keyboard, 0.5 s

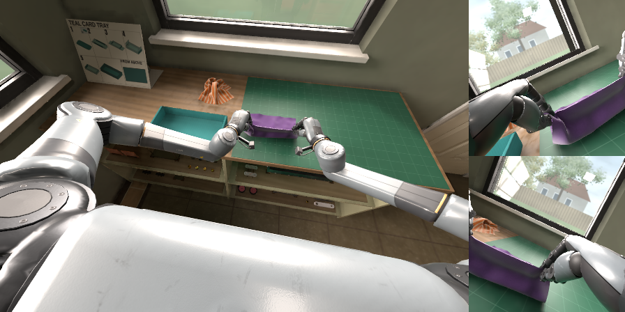R 264 525 432, -19 82 53, 15 -51 85, 0, tips 15 39 125, 24 52 125, 6 52 127, -13 48 121. L 64 527 466, 37 82 44, -14 52 -84, 0, tips 14 -39 124, 24 -49 125, 6 -50 125, -13 -47 121. Base. Head 10 60. Camera 1417, 0 87 50, 100 0 0

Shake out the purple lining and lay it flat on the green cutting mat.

R> a6 f26 s31 i2 e1 l1 L> a6 f25 s30 i2 q1 j1
